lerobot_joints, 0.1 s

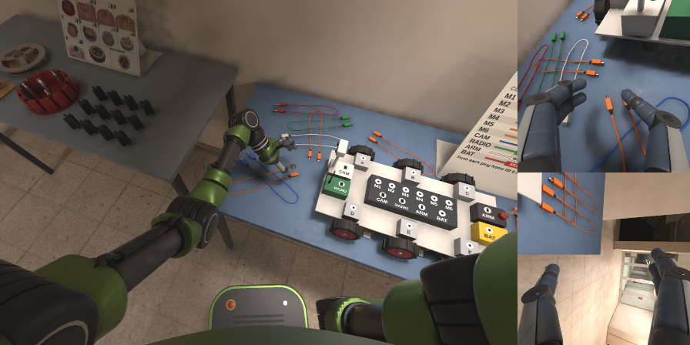R joints 89 -12 128 0 -88 0, 95 -686 992, 3 -93 -37, 1 -37 93, 126, tips 0 -75 146, 12 74 147, -12 74 147. L joints -20 30 60 45 -103 1, 596 -135 893, 22 -73 -64, -95 -1 -32, 49, tips 0 34 145, 12 -32 147, -12 -32 147. Torso joints 658. Base. Head -1 60. Camera 100 -3 1647, 50 -1 -87, -3 -100 0
{"right_j1.pos": 88.5, "right_j2.pos": -11.9, "right_j3.pos": 127.9, "right_j4.pos": 0.1, "right_j5.pos": -87.8, "right_j6.pos": -0.3, "right_grip.pos": 100, "right_thumb_x.pos": 0.0, "right_thumb_y.pos": -75.0, "right_thumb_z.pos": 145.5, "right_index_x.pos": 11.5, "right_index_y.pos": 73.7, "right_index_z.pos": 146.7, "right_middle_x.pos": -11.5, "right_middle_y.pos": 73.7, "right_middle_z.pos": 146.7, "left_j1.pos": -19.7, "left_j2.pos": 30.3, "left_j3.pos": 60.1, "left_j4.pos": 44.5, "left_j5.pos": -103.0, "left_j6.pos": 1.3, "left_grip.pos": 39, "left_thumb_x.pos": 0.0, "left_thumb_y.pos": 34.1, "left_thumb_z.pos": 145.4, "left_index_x.pos": 11.5, "left_index_y.pos": -32.5, "left_index_z.pos": 146.8, "left_middle_x.pos": -11.5, "left_middle_y.pos": -32.5, "left_middle_z.pos": 146.8, "t1.pos": 658.2, "forward.pos": 0.0, "left.pos": 0.0, "turn_left.pos": 0.0, "pan.pos": -1.5, "tilt.pos": 60.0}

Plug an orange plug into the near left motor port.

{"right_j1.pos": 88.5, "right_j2.pos": -11.9, "right_j3.pos": 127.9, "right_j4.pos": 0.0, "right_j5.pos": -87.8, "right_j6.pos": -0.2, "right_grip.pos": 100, "right_thumb_x.pos": 0.0, "right_thumb_y.pos": -74.8, "right_thumb_z.pos": 145.6, "right_index_x.pos": 11.5, "right_index_y.pos": 73.6, "right_index_z.pos": 146.8, "right_middle_x.pos": -11.5, "right_middle_y.pos": 73.6, "right_middle_z.pos": 146.8, "left_j1.pos": -19.6, "left_j2.pos": 30.1, "left_j3.pos": 58.8, "left_j4.pos": 44.8, "left_j5.pos": -100.7, "left_j6.pos": 1.3, "left_grip.pos": 39, "left_thumb_x.pos": 0.0, "left_thumb_y.pos": 33.8, "left_thumb_z.pos": 145.4, "left_index_x.pos": 11.5, "left_index_y.pos": -32.8, "left_index_z.pos": 146.8, "left_middle_x.pos": -11.5, "left_middle_y.pos": -32.8, "left_middle_z.pos": 146.8, "t1.pos": 658.2, "forward.pos": -0.1, "left.pos": -0.1, "turn_left.pos": 0.0, "pan.pos": -1.5, "tilt.pos": 60.0}
